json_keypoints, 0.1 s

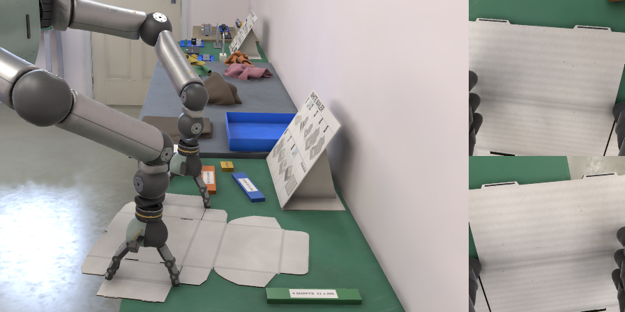R 501 -205 21, -8 -1 -100, -100 1 8, 126, tips 0 -75 145, 23 74 147, 0 74 147, -23 74 147. L 500 216 22, -9 0 -100, 100 -1 -9, 126, tips 0 75 145, 23 -73 146, 0 -73 146, -23 -73 146. Base. Camera 831 -1364 758, -11 93 -35, 99 13 4
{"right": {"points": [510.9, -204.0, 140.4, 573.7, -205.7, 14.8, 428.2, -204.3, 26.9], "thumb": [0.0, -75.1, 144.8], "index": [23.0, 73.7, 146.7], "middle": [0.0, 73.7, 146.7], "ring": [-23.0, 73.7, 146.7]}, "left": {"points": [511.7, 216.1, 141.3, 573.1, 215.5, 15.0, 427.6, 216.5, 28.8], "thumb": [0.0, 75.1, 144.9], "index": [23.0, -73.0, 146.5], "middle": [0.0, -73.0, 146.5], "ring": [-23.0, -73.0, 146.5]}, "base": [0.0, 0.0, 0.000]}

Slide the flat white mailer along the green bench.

{"right": {"points": [495.9, -206.8, 138.5, 551.5, -208.6, 12.4, 416.3, -207.1, 25.9], "thumb": [0.0, -70.5, 146.4], "index": [23.0, 73.6, 146.8], "middle": [0.0, 73.6, 146.8], "ring": [-23.0, 73.6, 146.8]}, "left": {"points": [497.9, 213.5, 139.9, 558.0, 212.8, 12.9, 412.7, 214.1, 28.2], "thumb": [0.0, 72.3, 146.1], "index": [23.0, -72.3, 147.0], "middle": [0.0, -72.3, 147.0], "ring": [-23.0, -72.3, 147.0]}, "base": [-0.1, 0.0, 0.000]}
